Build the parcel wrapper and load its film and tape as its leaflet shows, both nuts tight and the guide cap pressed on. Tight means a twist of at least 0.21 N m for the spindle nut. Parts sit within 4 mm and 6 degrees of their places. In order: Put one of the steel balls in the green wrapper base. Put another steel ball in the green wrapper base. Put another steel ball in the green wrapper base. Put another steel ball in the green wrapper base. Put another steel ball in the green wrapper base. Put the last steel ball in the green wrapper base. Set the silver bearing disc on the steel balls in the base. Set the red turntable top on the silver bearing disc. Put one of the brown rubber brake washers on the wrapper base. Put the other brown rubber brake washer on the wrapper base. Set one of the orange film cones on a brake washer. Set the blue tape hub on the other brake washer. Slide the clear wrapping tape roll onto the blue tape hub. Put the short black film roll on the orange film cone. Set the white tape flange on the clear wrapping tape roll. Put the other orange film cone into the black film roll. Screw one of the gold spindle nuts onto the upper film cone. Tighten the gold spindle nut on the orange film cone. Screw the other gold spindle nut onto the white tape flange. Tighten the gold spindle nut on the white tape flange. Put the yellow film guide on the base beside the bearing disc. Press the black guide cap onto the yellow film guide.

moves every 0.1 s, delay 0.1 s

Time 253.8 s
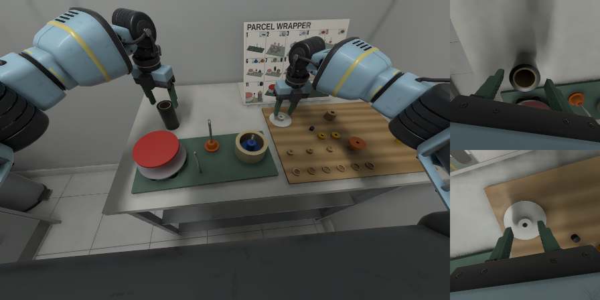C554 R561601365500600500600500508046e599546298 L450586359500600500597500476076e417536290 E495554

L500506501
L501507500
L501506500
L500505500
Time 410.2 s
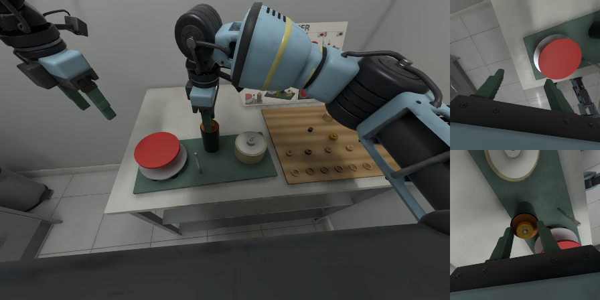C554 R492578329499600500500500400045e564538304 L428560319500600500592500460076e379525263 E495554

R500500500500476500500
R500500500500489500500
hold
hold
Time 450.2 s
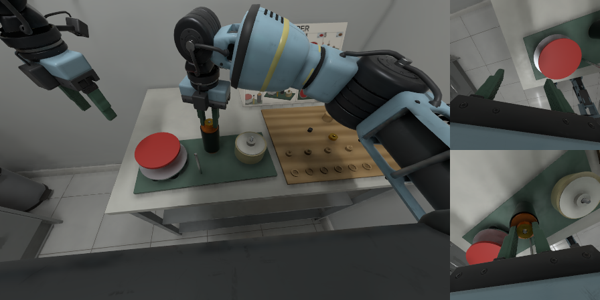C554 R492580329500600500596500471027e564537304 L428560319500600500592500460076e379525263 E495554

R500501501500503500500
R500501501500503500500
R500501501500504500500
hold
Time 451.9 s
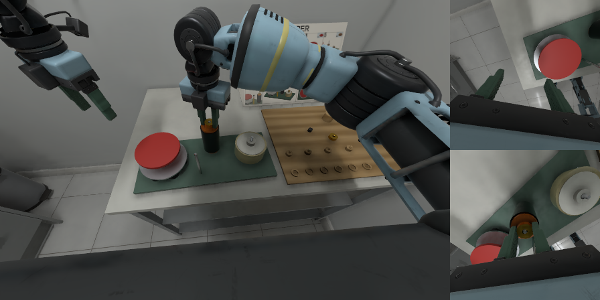C554 R492580329500600500594500465027e564537304 L428560319500600500592500460076e379525263 E495554

hold
hold
hold
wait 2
R500500500500502500517
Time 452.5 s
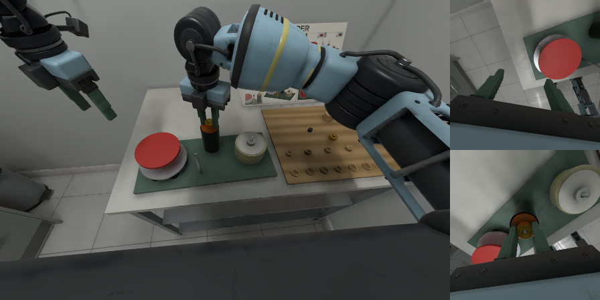C554 R492580329500600499593500463027e564537304 L428560319500600500592500460076e379525263 E495554

hold
hold
R500500500500500500500
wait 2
R501489500
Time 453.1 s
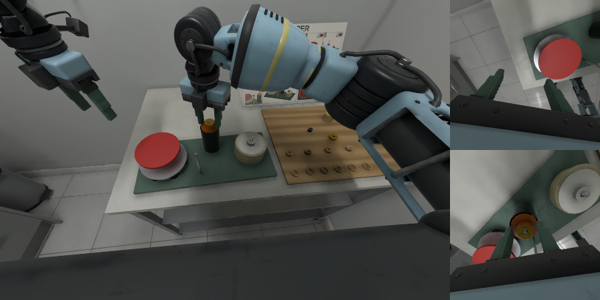C554 R492580329500600499593500462044e564537304 L428560319500600500592500460076e379525263 E495554

R504479500
R515477502500497500500e513480499
R528482504500493500500e527481498
R539491506500491500500e535491498
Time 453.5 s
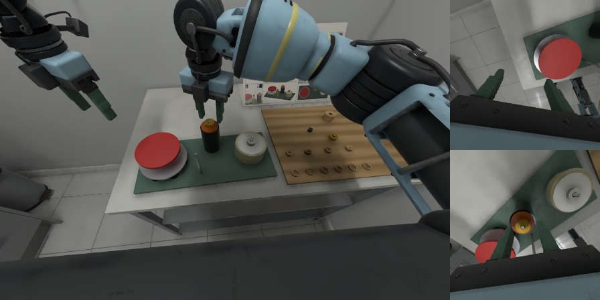C554 R497572330500600500594500465044e570531304 L428560319500600500592500460076e379525263 E495554

R543501507500491500500
R544505507500491500500
R543503507500491500503
R544505507499491499500
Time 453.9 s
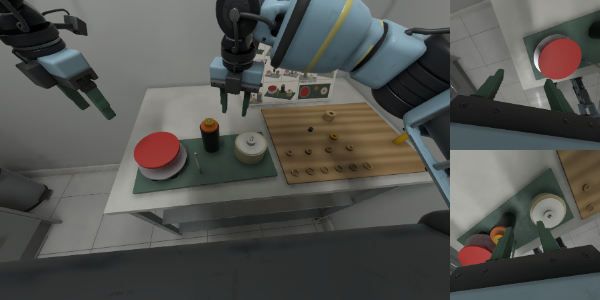C554 R515571332500600500598500479044e587531302 L428559319500600500592500460076e379525263 E495554

R545505507500491499495
R544505506500491500500
R543506504500491500500
R542507504500491500500
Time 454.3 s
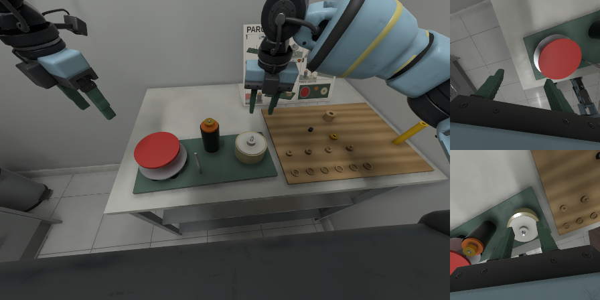C554 R534573335500600500600500492042e602534297 L428559319500600500592500460076e379525263 E495554

R541508505500493500500
R541510506500494500500e526502485
R541512506500495499500
R540512505500495499500
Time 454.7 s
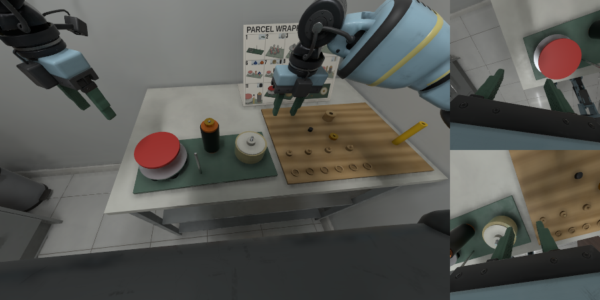C554 R552578338500600500600500503042e614537290 L428561319500600500592500460076e379525263 E495554

R540514503499495500500
R540512503500495500500
R540512504500495500500
R541512504500495500500
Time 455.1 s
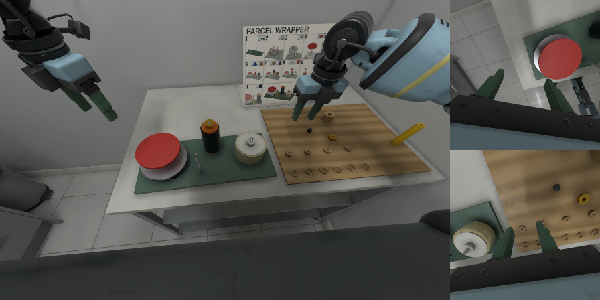C554 R569584339500600500599500511042e623540283 L428561319500600500592500460076e379526263 E495554

R542511505500495500500
R543512505500495500500
R543513504500495499500
R542514503500495499500
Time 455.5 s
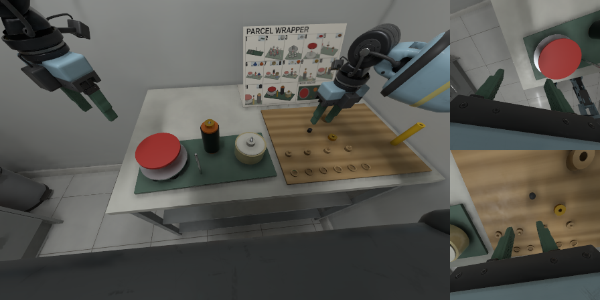C554 R588589341500600500598500518042e630542276 L428561319500600500592500460076e379526263 E495554

R539517503500495500500
R533525502
R525532501501498500500
R515529501
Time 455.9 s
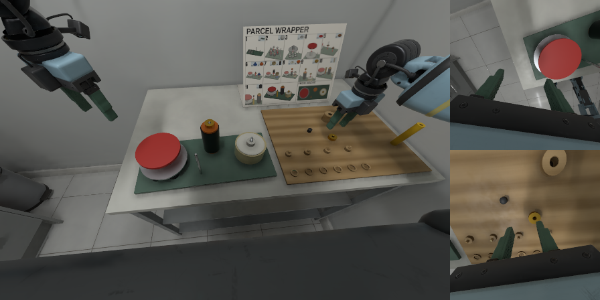C554 R603599342500600499597500524042e634546271 L428561319500600500592500460076e378526264 E495554

R507520501
R502510501
R500503500
hold
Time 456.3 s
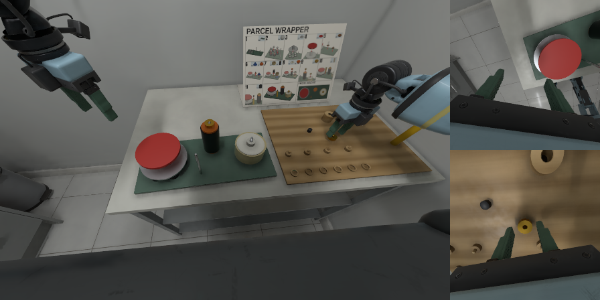C554 R606606343500600500597500525042e634548270 L428561319500600500592500460076e379526263 E495554

hold
hold
R499502500
R499504500
R500506499
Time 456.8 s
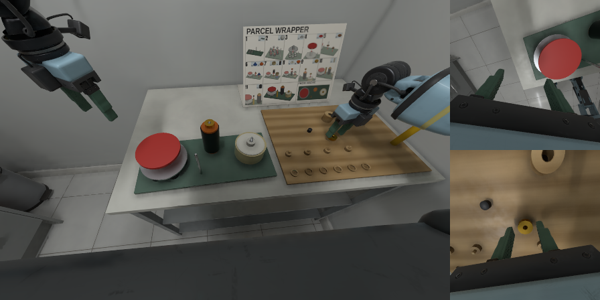C554 R606607342500600500597500525042e634548270 L428561319500600500592500460076e379526264 E495554

R500506500
R500505500
R499504500
R500504499
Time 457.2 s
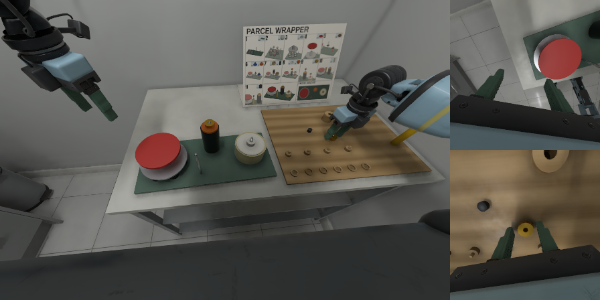C554 R606609342500600500597500525042e634549270 L428561319500600500592500460076e379526263 E495554

R500504499
R500503500
hold
hold
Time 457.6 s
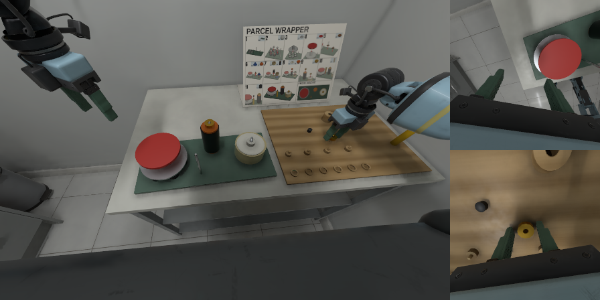C554 R606610342500600500597500525042e634549270 L428561319500600500592500460076e379526263 E495554

hold
R500500500500500500493
hold
R500500500500500500493
hold
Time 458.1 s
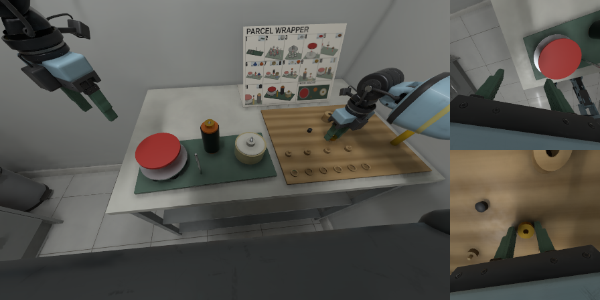C554 R606610342500600500597500525029e634549270 L428561319500600500592500460076e379526264 E495554

R500500500500500500493
hold
R500500500500500500493
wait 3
R499489500e501493501
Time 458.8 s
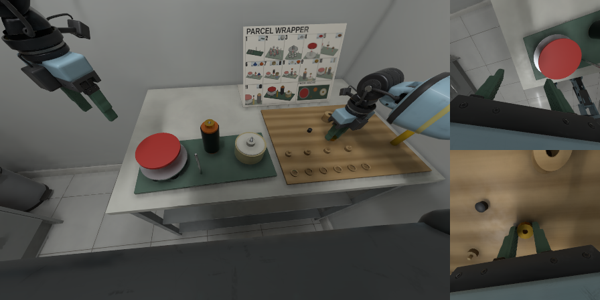C554 R606610342500600500597500525028e634549270 L428561319500600500592500460076e379526264 E495554

R497478499
R492467498
R485463497
R475468496
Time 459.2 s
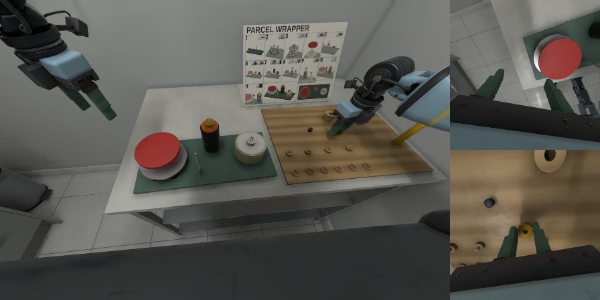C554 R604599341500600501597500525028e634544271 L428560319500600500592500460076e379525263 E495554

R467476494
R462481492
R460485491
R459487492
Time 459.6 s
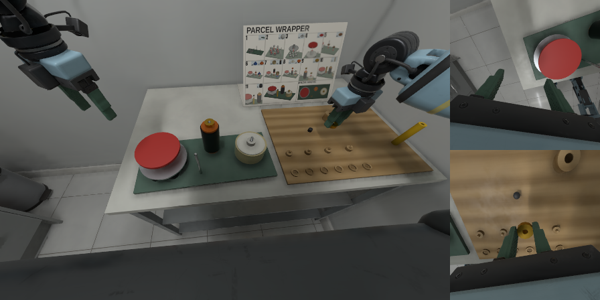C554 R589589338500600500597500525028e631542275 L428560319500600500592500460076e379525263 E495554

R460487492e486493516
R460488491e486492515
R460489490
R460488491
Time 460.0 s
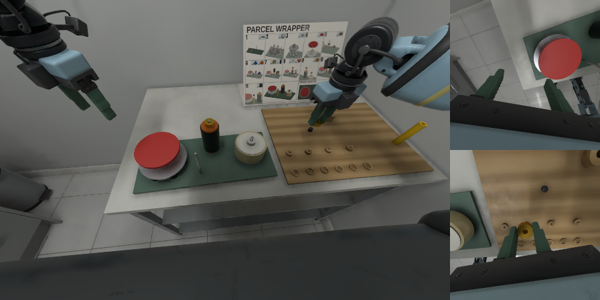C554 R572583334500600500597500525028e625539281 L428560319500600500592500460076e379525263 E495554

R460488491
R459490491
R459492491
R458495491
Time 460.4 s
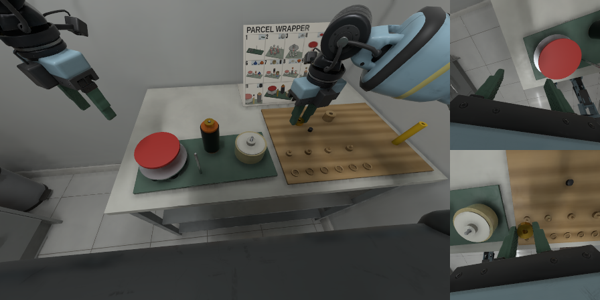C554 R554578331500600500597500525028e616537289 L428560319500600500592500460076e379525263 E495554

R458498491
R459500490499500500500e472496516
R460501489e472496514
R461504489e472499513
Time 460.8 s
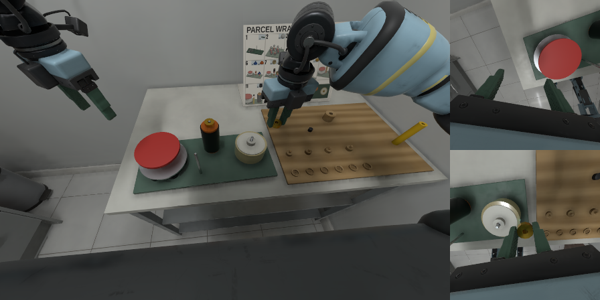C555 R536578326501600499597500525028e604536296 L428560319500600500592500460076e379525263 E495554

R465509491
R478513495
R492513498
R499510499
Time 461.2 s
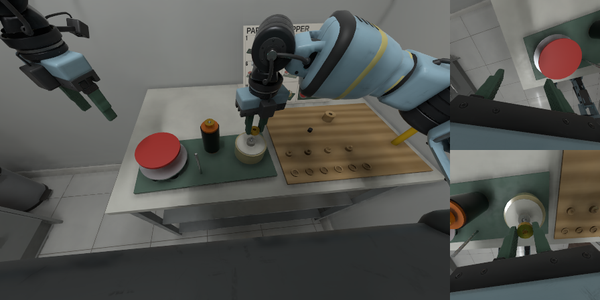C554 R524582323501600499597500525028e596539299 L428561319500600500592500460076e379525263 E495554

hold
hold
hold
R501500501
R501500502
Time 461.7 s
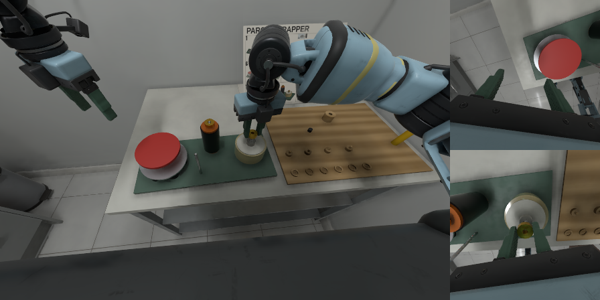C554 R524584323500600499597500525028e596539299 L428560319500600500592500460076e379525263 E495554

R501501502
hold
R501501500
hold
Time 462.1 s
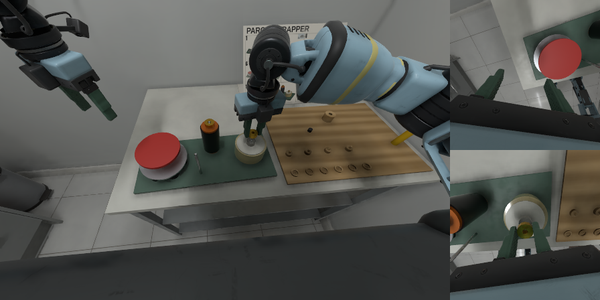C554 R524584324500600499597500525028e597539299 L428560319500600500592500460076e379525263 E495554

hold
hold
R499500500
R499501500
R500502500
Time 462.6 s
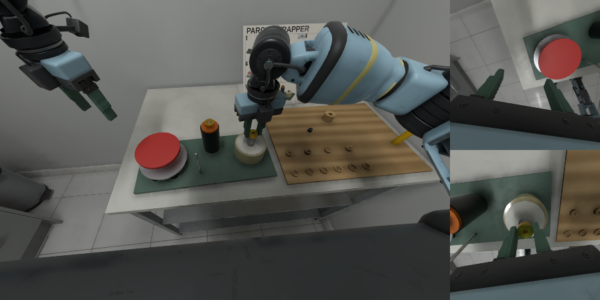C554 R524585324500600499597500525028e596540299 L428560319500600500592500460076e379525263 E495554

R500502500
R500502500
R500502500
R500503500
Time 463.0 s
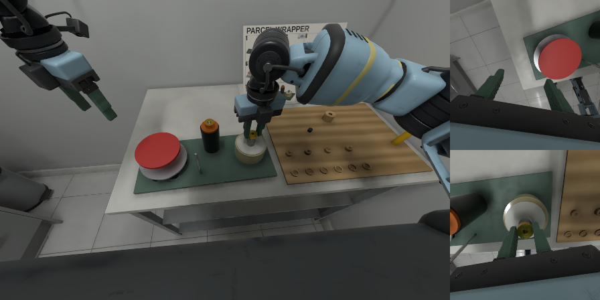C554 R524586324500600499597500525028e597540299 L428560319500600500592500460076e379525263 E495554

hold
R501502500
R500502500
R500502500
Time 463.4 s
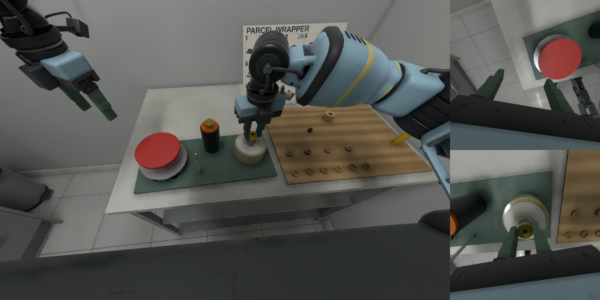C554 R524587324500600499597500525028e597541299 L428560319500600500592500460076e379525263 E495554

R499502500
R500503500
R500503500
R500502500
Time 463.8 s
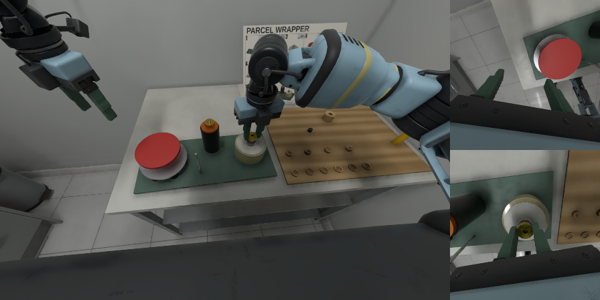C554 R524588324500600499597500525027e597541299 L428560319500600500592500460076e379525263 E495554

R500502500
R500502500
R500502500
R500500500
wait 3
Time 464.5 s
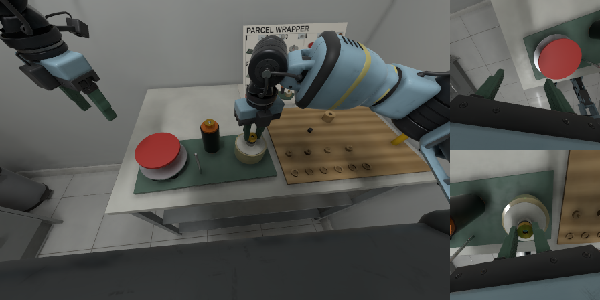C554 R524588324500600499597500525027e597541299 L428560319500600500592500460076e379525263 E495554

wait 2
R499500500500501500500
R499500500500514500500
R499501500500529500500
R499501500500538500500
R499502500500540500500
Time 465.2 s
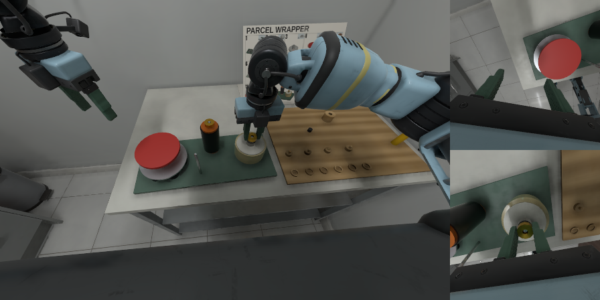C554 R524588324500600499600500497027e597542299 L428560319500600500592500460076e379525263 E495554

R499502500500540500500
R499501500500541500500
R498501500500541500500
R498501500500540500500
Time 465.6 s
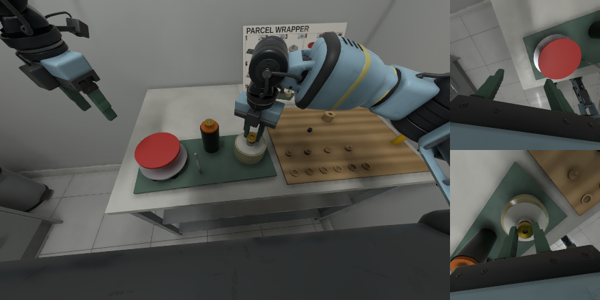C554 R524588324500600499580500440027e597542299 L428560319500600500592500460076e378526263 E495554

R498502501500540500500
R498502501500541500500
R498501501500541499500
R497501501500540500500
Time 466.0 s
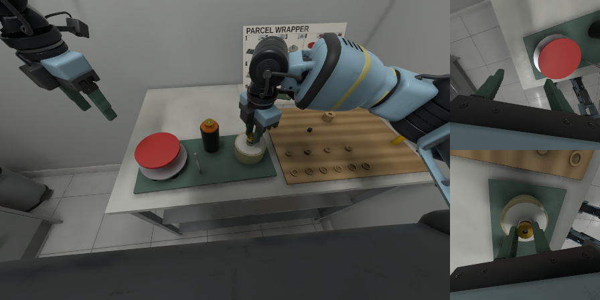C554 R525588324500600499532499405027e597543299 L428560319500600500592500460076e378526264 E495554

R497501501501540500500
R497501502501541500500
R497502502501541501500
R497501502501540501500
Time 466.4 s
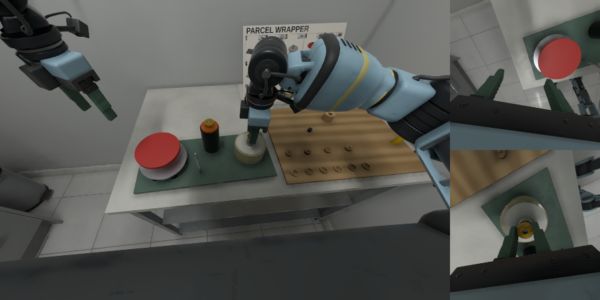C554 R525589324501600499473499404027e596544299 L428560319500600500592500460076e378526264 E495554

R497501503501540500500
R497501503501541500500
R498501503501541500500
R498501503502541500500
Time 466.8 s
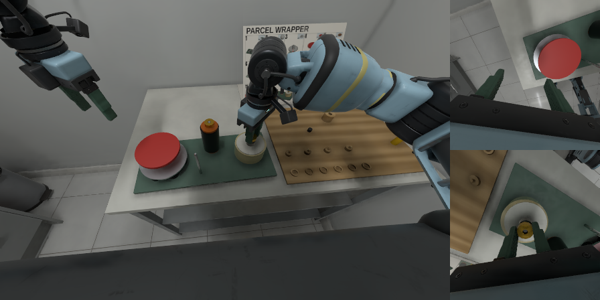C554 R524589323501600499423500436027e596545299 L428560319500600500592500460076e378526264 E495554

R498501503502541500500
R498501504501540500500
R498501504501540500500
R499502504502541500500
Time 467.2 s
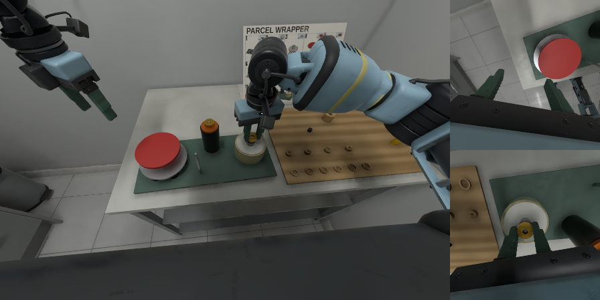C554 R524589323500600499400500490027e596546300 L428560319500600500592500460076e378526264 E495554

R499501504502541500500
R499501504501541500500
R499501504501541500500
R499502504501541499500
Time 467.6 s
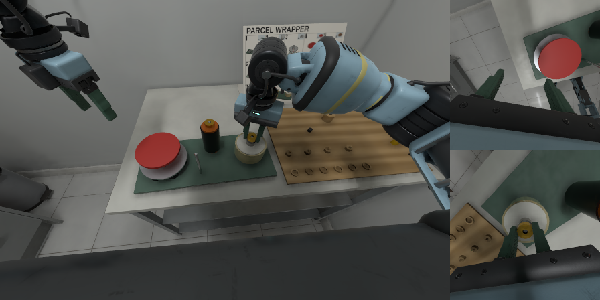C554 R524589323500600499413501549027e596546299 L428560319500600500592500460076e379526264 E495554

R500501503501541499500
R500501503501540500500
R500502503501540500500
R500502503501530500500
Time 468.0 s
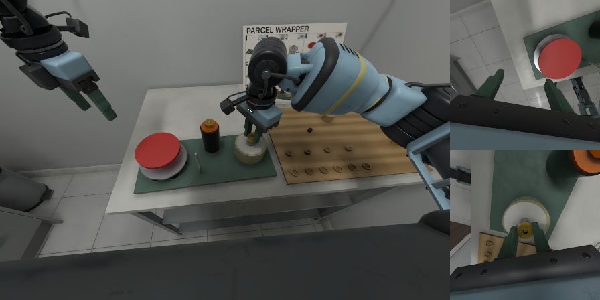C554 R524589323500600499455501589027e596547299 L428560319500600500592500460076e379525264 E495554

R500502503501515500500
hold
hold
R501502502
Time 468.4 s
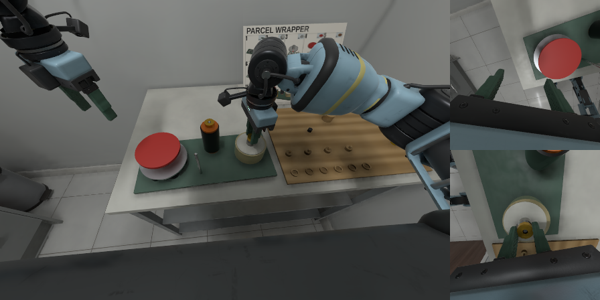C554 R524589323500600499474501597027e596548299 L428560319500600500592500460076e379526264 E495554

hold
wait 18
R500500501500500500515
hold
R500500500
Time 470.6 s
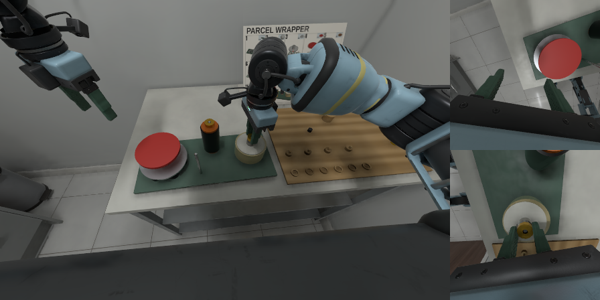C554 R524589323500600499475501597041e596548299 L428560319500600500592500460076e379525263 E495554

hold
hold
hold
hold
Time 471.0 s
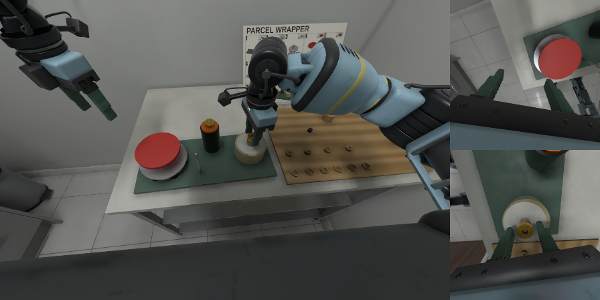C554 R524589323500600499474501597042e596548299 L428560319500600500592500460076e379525263 E495554

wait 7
R500500500500493500500
R500500500500481500500
R500500500500472500500
R500500500500469500500
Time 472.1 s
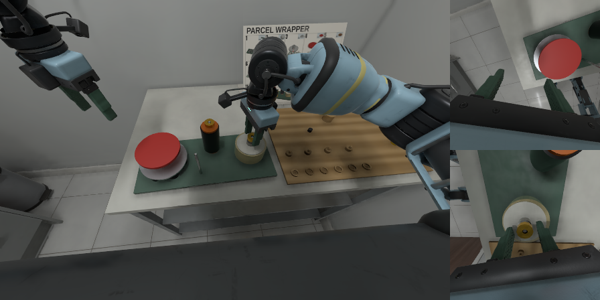C554 R524589323500600499457501590042e596548299 L428560319500600500592500460076e379525263 E495554

R500500500500469500500
R500500500500469500500
R500500500500469500500
R500500500500469500500
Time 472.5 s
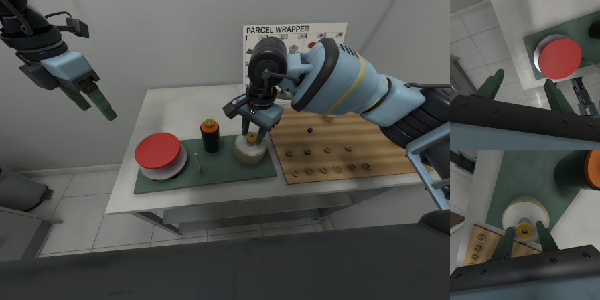C554 R524589323500600499421501561042e596547299 L428560319500600500592500460076e379525263 E495554

R500500500500469500500
R500501499500470500500
R500501499500470500500
R500500500500469500500
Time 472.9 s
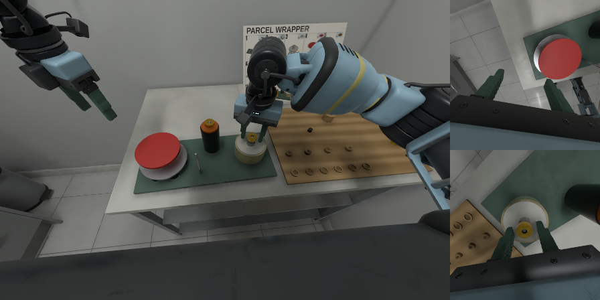C554 R524589323501600500402501519042e596547299 L428560319500600500592500460076e379525263 E495554

R500500500499469500500
R500500500499469500500
R501500500500469500500
R500500500500469500500
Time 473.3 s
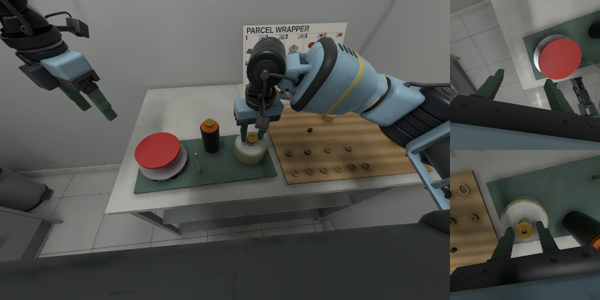C554 R524589323501600499404501473042e596547299 L428560319500600500592500460076e379525263 E495554

R500500500500469500500
R500500501500469501500
R500500501500470501500
R500500500500470500500
